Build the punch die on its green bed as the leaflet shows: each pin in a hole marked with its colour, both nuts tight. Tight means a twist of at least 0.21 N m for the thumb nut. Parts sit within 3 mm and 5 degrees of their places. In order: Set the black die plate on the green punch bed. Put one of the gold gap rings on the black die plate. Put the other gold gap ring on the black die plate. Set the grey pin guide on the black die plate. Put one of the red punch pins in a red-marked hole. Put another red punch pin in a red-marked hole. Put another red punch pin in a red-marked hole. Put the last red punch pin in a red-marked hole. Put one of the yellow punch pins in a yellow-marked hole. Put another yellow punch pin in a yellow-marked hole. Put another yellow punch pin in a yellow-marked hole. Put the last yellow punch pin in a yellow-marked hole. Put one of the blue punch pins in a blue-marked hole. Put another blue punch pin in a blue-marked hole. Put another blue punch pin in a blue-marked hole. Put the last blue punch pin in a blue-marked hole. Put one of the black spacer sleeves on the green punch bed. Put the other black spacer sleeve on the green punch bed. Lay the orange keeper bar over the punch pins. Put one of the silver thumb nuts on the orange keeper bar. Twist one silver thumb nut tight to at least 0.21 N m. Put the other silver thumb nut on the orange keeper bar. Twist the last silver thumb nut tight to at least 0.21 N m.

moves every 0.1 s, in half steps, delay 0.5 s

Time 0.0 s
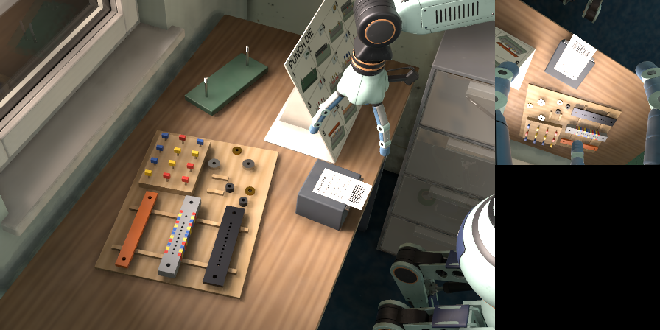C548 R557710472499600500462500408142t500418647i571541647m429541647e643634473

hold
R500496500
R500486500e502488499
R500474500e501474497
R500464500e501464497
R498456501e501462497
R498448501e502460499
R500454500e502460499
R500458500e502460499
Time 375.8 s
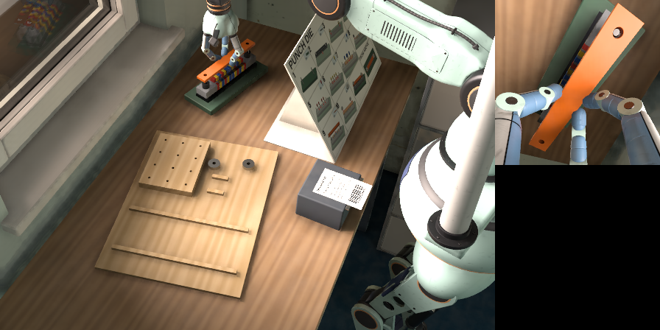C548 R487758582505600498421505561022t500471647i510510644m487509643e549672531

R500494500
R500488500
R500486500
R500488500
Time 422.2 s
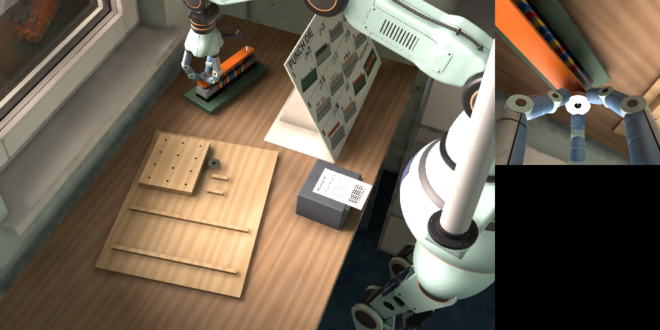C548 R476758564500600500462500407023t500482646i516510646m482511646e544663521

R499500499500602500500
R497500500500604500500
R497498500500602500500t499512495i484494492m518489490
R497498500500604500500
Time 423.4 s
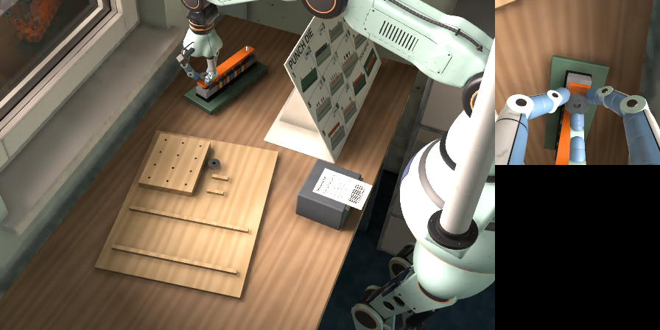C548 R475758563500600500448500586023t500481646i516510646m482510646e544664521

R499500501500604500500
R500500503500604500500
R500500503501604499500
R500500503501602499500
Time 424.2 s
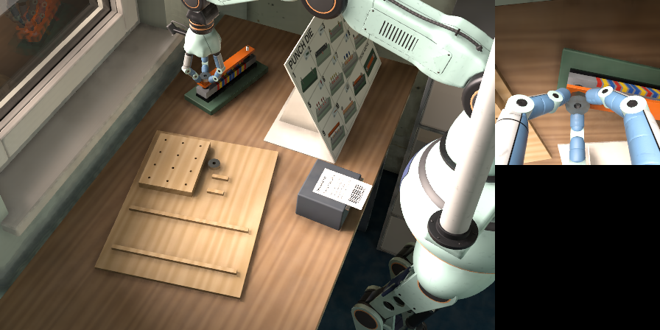C548 R475759564499600500589501545023t500482646i516511646m482510646e544665521

Rt499511495
Rt499510495
Rt499508497i488494495m514491493
R500500500500496500500t500503499i496498498m505497498
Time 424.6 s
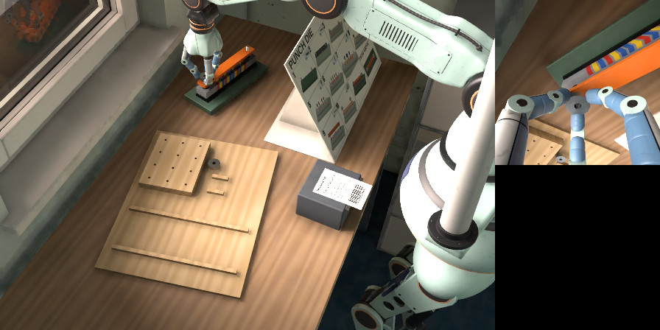C548 R475759564499600500596501473023t500482646i516511646m482511646e544665521

R500500500500488500500t500499500i501500500m499500500
R500500500500452500500t500497500i503502500m497502500
R500500500500414500500t500496500i503502500m497502500
R500500500500400500500
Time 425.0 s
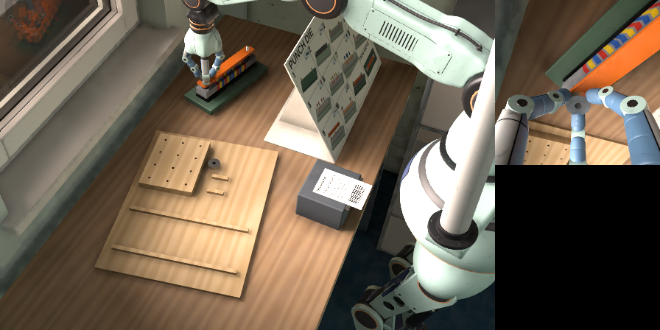C548 R475759564499600500593501462023t500482646i516511646m482511646e544665521

R500500500500394500500
R501500499500396500500t500498500i501500500
R501500499500394500500t500498500m501499500
R500500500500394500500i501499500
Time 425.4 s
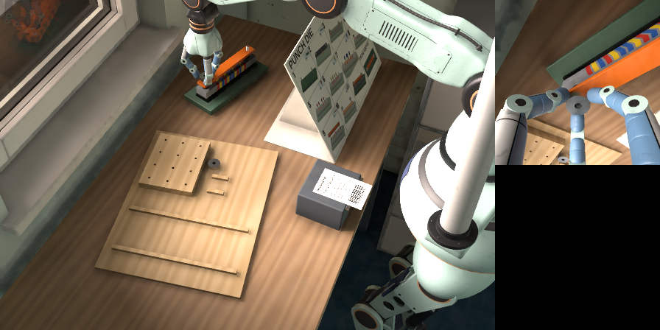C548 R475759564499600500598501478027t500480646i518512646m480512646e544665521

R500500500499394501500t500499500i501499500m500499500
R500500500499396501500t500499500
R501500501500394500500i501500500
R500500500500396500500
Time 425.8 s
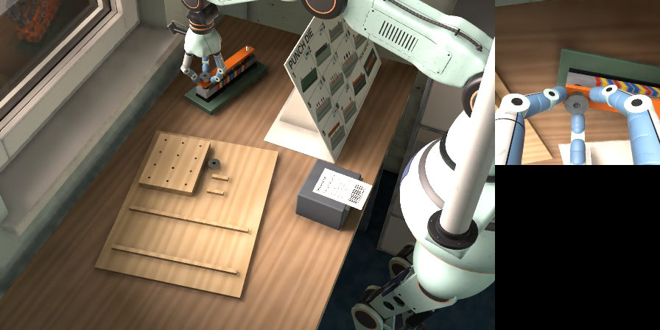C548 R475759564500600500580500560033t500477646i520513646m478513646e544665521

R500500500500396500500
R500500500500394500500
R501500499500396500500
R501500499499396499500
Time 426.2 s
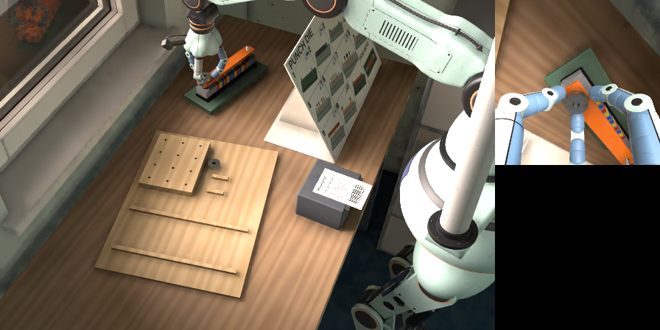C548 R475758564499600500513500599033t500475647i521512646m478512646e544664521

R500500500499394499500
R500500500500394500500
R500500500499394501500
R500500500499396501500
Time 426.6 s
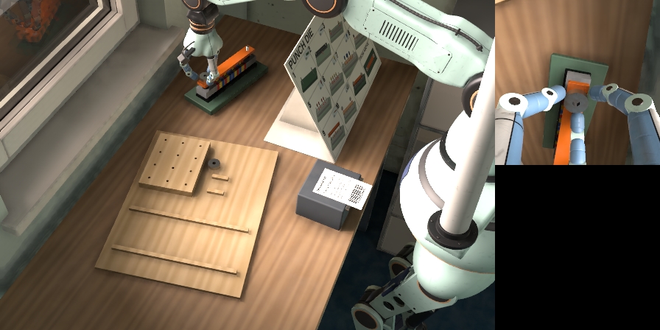C548 R475759564499600500440499580034t500475647i521513646m478512646e544664521

R500502500500394500500
R500500500500394500500
R501500499500394500500
R501500499500396500500
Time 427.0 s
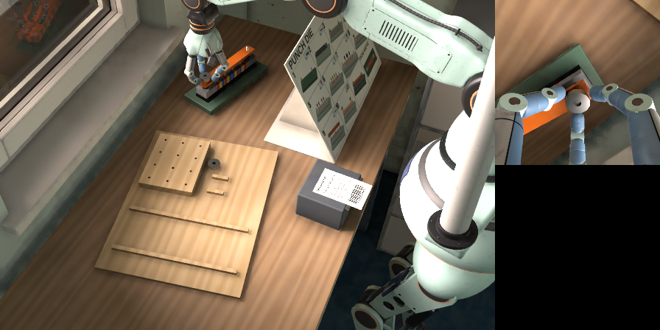C548 R475758564500600500401500513034t500475647i521513646m478512646e544664521

R500500500500396500500
R500500500500396500500
R500500500500396500500
R499500499499396501500
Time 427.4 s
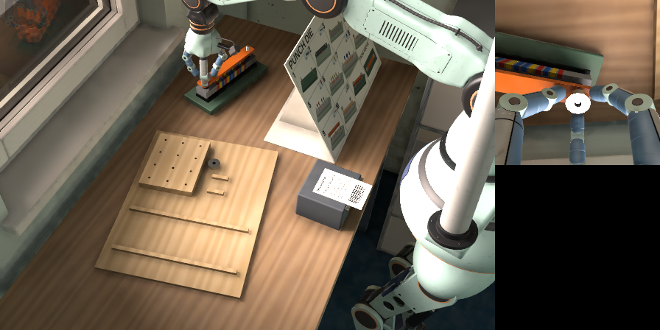C548 R475759564500600500421500439034t500475647i521513646m478512646e544664521

R500500500499396501500
R500500500500394500500
R500500500500402500500
R500500500500438500500
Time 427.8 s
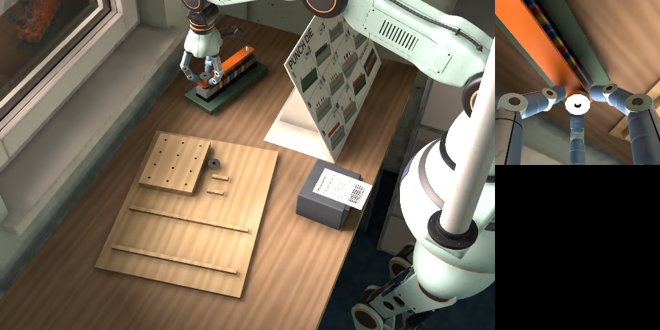C548 R476759564500600500487500401034t500475647i521513646m478512646e544664521

R500500500500478500500
hold
hold
R500500500500502500500t500505500i496498500m504498500
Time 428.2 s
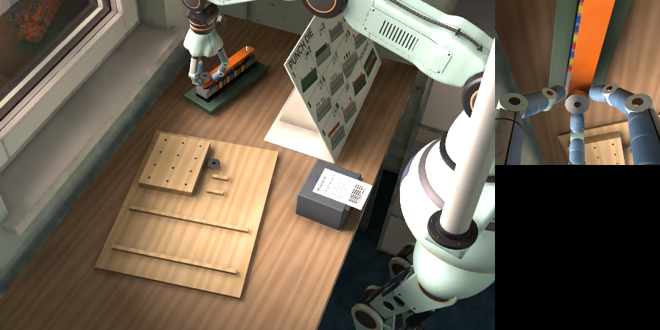C548 R475759564500600500553500415034t500475647i521513646m478512646e544664521

R500500500500504500500
R500500500500506500500t500505500i496498500m504498500
R500500500500512500500i496497500m504498500
R501500499500546500500t500499500i498499500m499500500
R501500499500584500500t500506498i494496497m506496497
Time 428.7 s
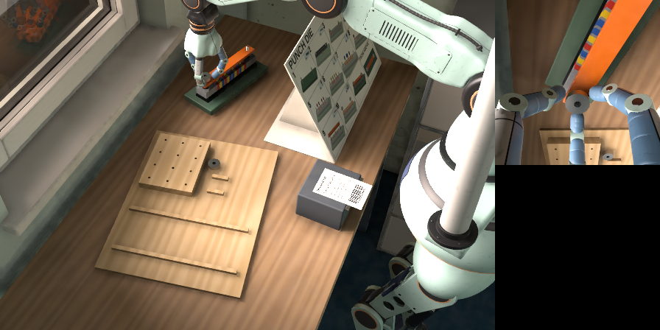C548 R475759563500600500574500433034t500475647i521513646m478512646e544664521

R500500500500604500500t500512495i487494493m513492493
R500500500500606500500t500517492i482491490m517490490
R500500500501604499500t500515493m516490491
R500498500501606499500
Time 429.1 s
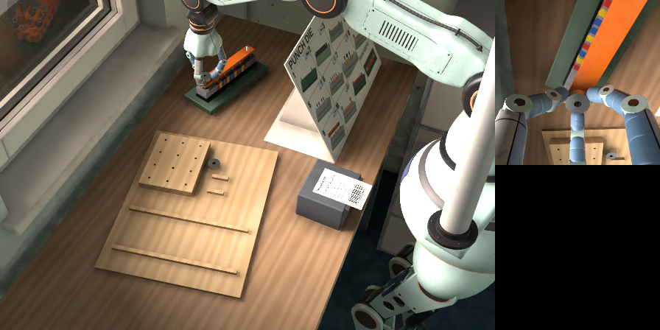C548 R475759563500600500570500429026t500479647i518511647m481511647e544664521

R499498499500604500500i484490491
R499498499500604500500
R499498499500606500500
R499500499500606500500
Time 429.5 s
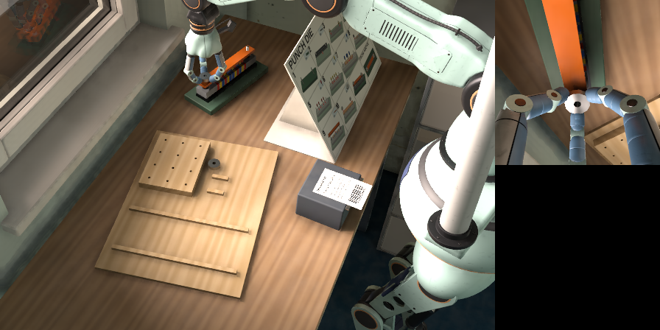C548 R475759563499600500509500400023t500480647i517510646m483510646e544664521

R500498500500604500500
R499498499500606500500
R499500499500606500500
R499498499500604500500
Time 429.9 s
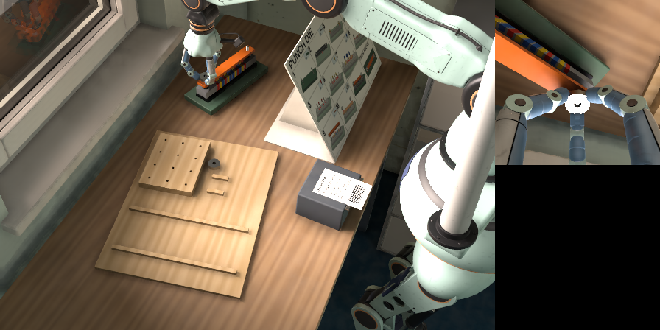C548 R475759564500600500444500417023t500480646i517510646m483509646e544664521

R499498499500604500500
R497498500500604500500
R497498500500606500500
R497498500500604500500
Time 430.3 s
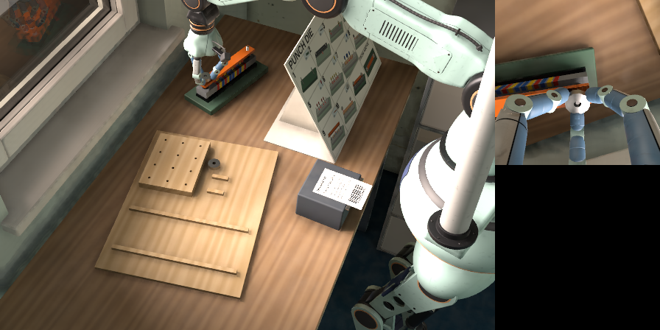C548 R475759564500600500400500492023t500480646i517509646m483509646e544664521

R499498501500604500500
R499498501501604499500
R499498501501606499500m516492492
R499498501501606501500
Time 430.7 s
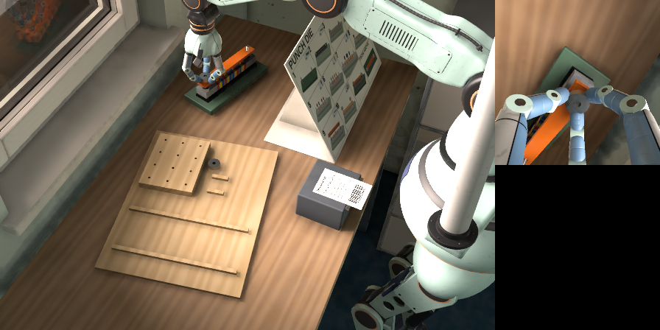C548 R475759564500600500423500564023t500480646i517509646m483509646e544664521

R499498501501606501500
R499498501500604500500
R499500501500604500500
R500500500501606499500
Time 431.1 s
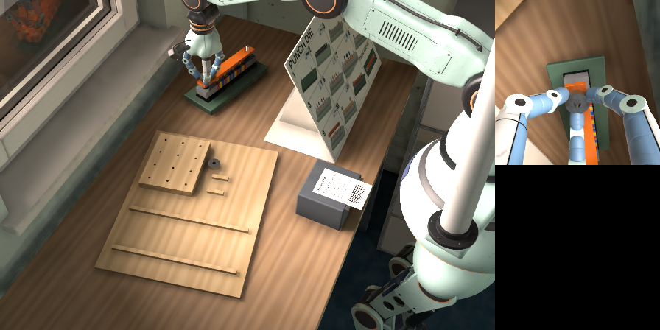C548 R475759564500600500490500600023t500480646i517510646m483509646e544665521

R500498500501604499500
R501500501500604500500
R501500501501604501500
R500498500501596499500
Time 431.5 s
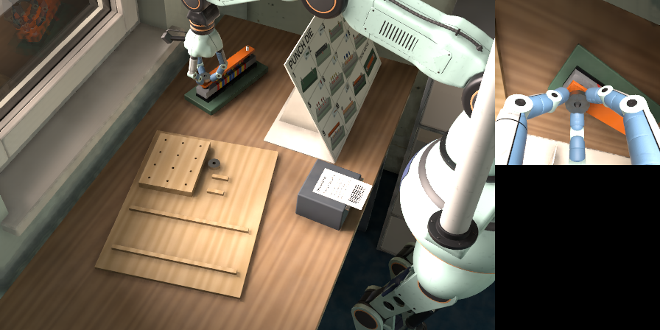C548 R475759563500600500563500577023t500480646i517510646m483509646e544664521

R500498500500562500500
R501500501500522500500
Rt500512495i487491493m513493494
Rt500511495i488492494m511494495
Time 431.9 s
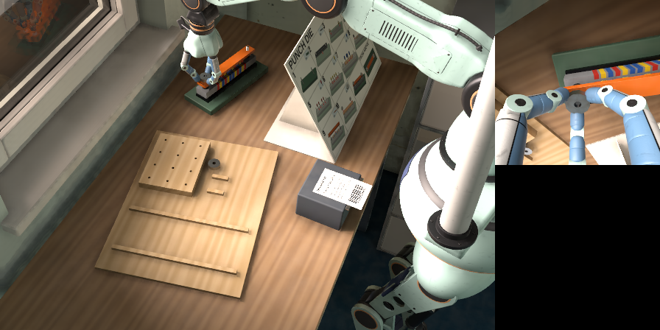C548 R475759563500600500600500509023t500480646i517510646m483509646e544664521

Rt500509496i490494495m509495496
R500498500500498500500t500503499i497498499m503498499
R500498500500488500500t500499500i501500500m499500500
R500500500500452500500t500497500i503501500m498502500
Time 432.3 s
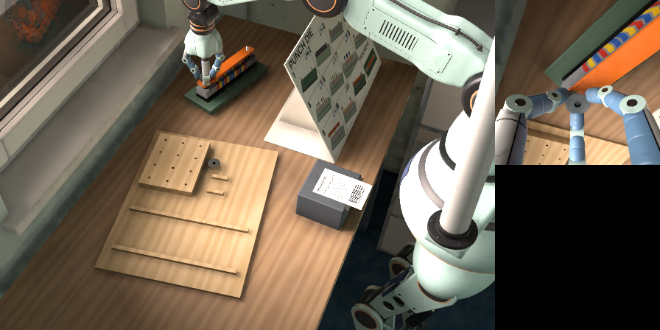C548 R475759563499600500593501463023t500480646i517510646m483509646e544664521

R500500500500416500500t500497500i503501500m498502500
R500500500500398500500
R500500500500396500500
R500500500499394501500t500499500i501501500
R500500500499396501500m499501500
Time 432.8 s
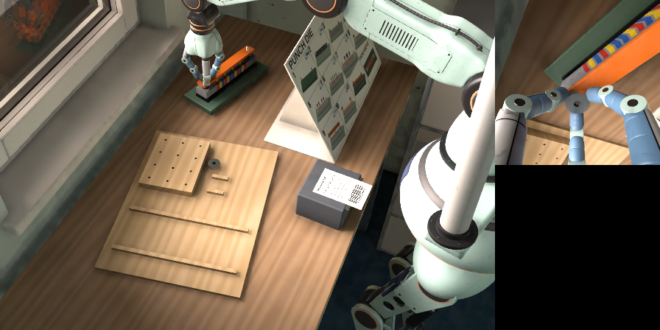C548 R475759563500600500596500471026t500479647i518511647m481509647e544664521

R500500500500396500500t500499500i501501500
R500500500500394500500m499501500
R500500500500394500500
R500500500500394500500
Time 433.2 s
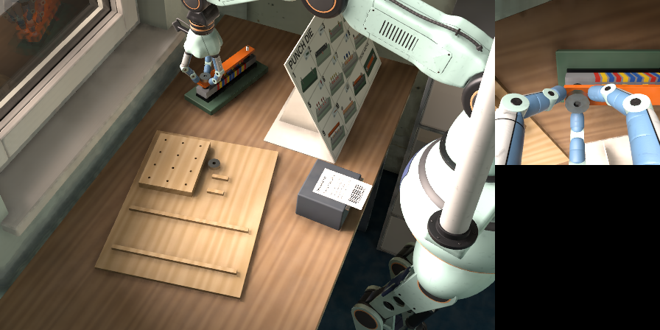C548 R475759563500600500590500544031t500476647i520511647m480511646e544664521

R500500500500394500500
R500500500499396501500
R500500500497396500500
R500500500500394500500
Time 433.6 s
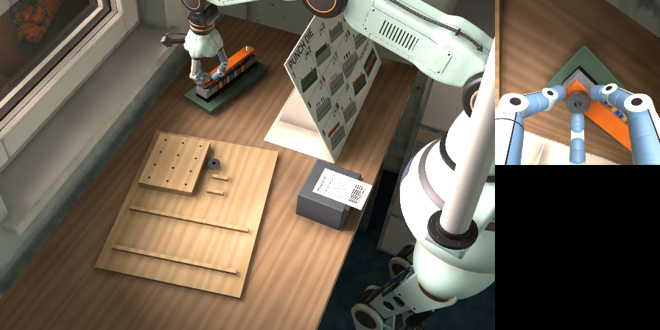C548 R475759563500600500541500591033t500475647i521512647m479512646e544664521

R499500501500396500500
R500500500500396500500
R500500500500394500500
R500500500500394500500
